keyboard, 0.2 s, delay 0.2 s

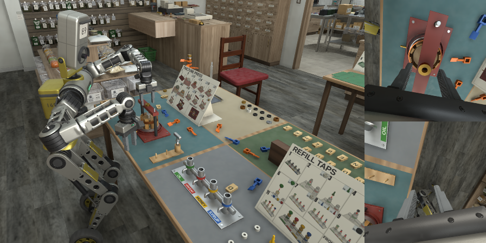R -223 635 948, 0 100 0, -49 0 -87, 38. L -199 627 1381, 0 100 0, 86 0 52, 55. Base. Camera 817, 0 48 88, 100 0 0

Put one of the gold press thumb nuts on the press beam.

L> a1 r14 w16 q7 x4
